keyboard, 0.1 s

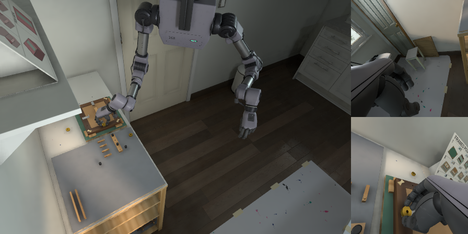R -369 1078 904, -4 100 0, -100 -4 -3, 18, tips 12 31 124, 22 64 125, 5 64 125, -12 43 56, -28 40 51. L 445 940 772, -1 100 0, 14 1 99, 34, tips 15 -23 124, 23 -71 125, 5 -71 125, -11 -40 66, -27 -38 60. Base. Camera 1142, 6 73 68, 100 -8 0

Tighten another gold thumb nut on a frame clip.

R> r1 w1 q12 thumb 0 -2 1
